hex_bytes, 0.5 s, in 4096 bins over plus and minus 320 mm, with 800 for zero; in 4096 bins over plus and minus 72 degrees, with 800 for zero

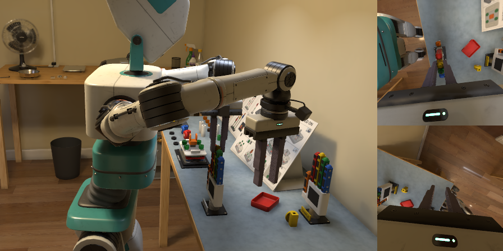R 213 435 898, 0 100 0, -90 0 -45, 36. L 118 484 1211, 0 100 0, 98 0 19, 21. Base. Camera 1553, 2 32 95, 100 -5 0

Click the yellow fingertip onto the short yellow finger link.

800800800800800800B8C8008007B3800800800B8B800800800
